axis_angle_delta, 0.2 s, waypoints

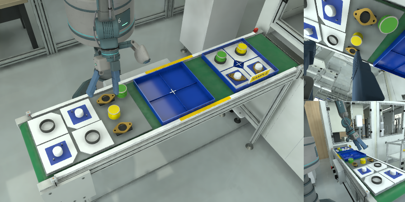R 503 -240 145, 36 -17 -92, 13 98 -13, 90. Camera 1166 -608 1030, -48 40 -78, 60 80 4

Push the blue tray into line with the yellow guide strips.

position: 3.3 6.1 -1.8; rotation: 0.40 -0.92 0.06 7.9
